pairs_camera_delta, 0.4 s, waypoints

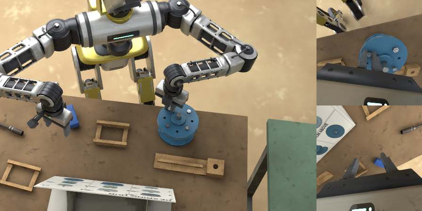R -340 76 1711, -6 53 85, -87 -44 22, 65. L 43 9 1859, -6 53 85, 86 46 -23, 12. Base. Camera 2466, 6 -53 -84

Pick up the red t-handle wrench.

R: position x=+0 y=-1 z=-1 | L: position x=+0 y=+0 z=+0 grip=+15 | base forward=+0 left=+0 turn_left=+0.0
